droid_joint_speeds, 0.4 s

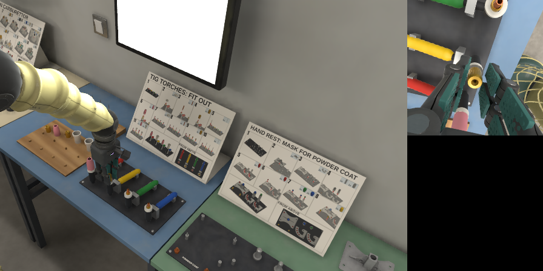R joints 163 26 -1 126 -37 -41 112, 563 -338 116, 0 1 -100, -100 1 0, 24. Torso joints 552. Base. Camera 21 -1010 1026, 66 39 -64, 57 -81 10

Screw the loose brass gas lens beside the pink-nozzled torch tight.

[-0.01, 0.20, 0.13, -0.01, -0.27, -0.18, -0.81, 0.79, 0.000, 0.000, 0.000, 0.000]
